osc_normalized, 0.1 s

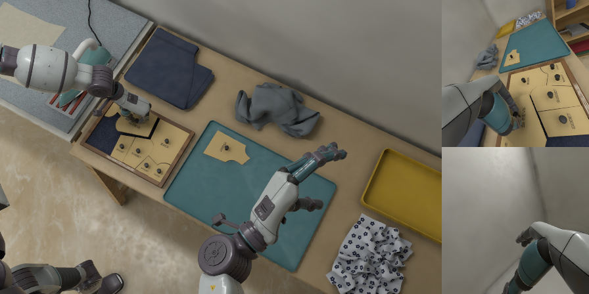R 720 -220 1576, 94 -15 -30, 34 39 85, 119, tips 21 -14 152, 30 130 154, 6 130 154. L 518 425 862, -12 5 -99, -82 55 13, 2, tips 21 -42 153, 24 -73 155, 9 -55 79. Camera 395 -351 2489, 19 30 -93, 86 -52 1

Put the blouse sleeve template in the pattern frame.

[0.000, 0.000, 0.000, 0.000, 0.000, 0.000, -1.00, 0.000, 0.000, 0.000, 0.000, 0.000, 0.000, 0.000, 0.000, 0.000, -0.003, -0.005, -0.019, 0.003, 0.013, -0.007, 1.00, 0.000, 0.000, 0.000, 0.000, 0.000, 0.000, 0.000, 0.000, 0.000]
